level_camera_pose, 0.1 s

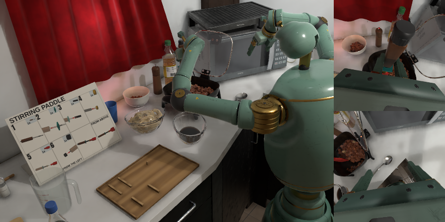R 405 607 1544, -21 87 45, 91 1 41, 98. L 27 612 1531, -25 58 77, 95 -1 32, 26. Base. Camera 1801, -4 51 86, 100 8 0
R601652636479587545591501541098 L507653633475558577595499532026 B500500500

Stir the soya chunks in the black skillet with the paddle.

L503653637470558576593499537000
